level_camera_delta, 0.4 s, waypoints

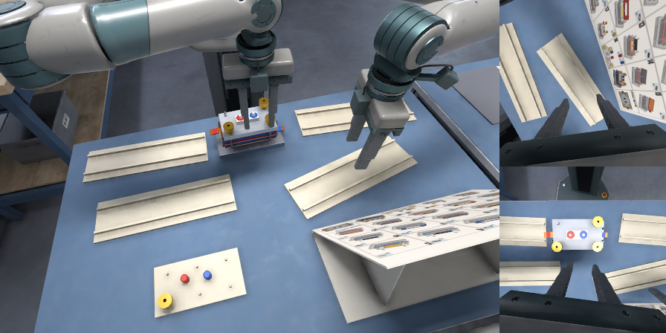R -2 447 436, 0 100 0, 100 0 7, 46. L 215 474 363, 0 100 0, 1 0 -100, 68. Base. Camera 603, -4 82 57, 100 5 0

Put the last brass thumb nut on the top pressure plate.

R448518402500428500500 L500500500 B500500500
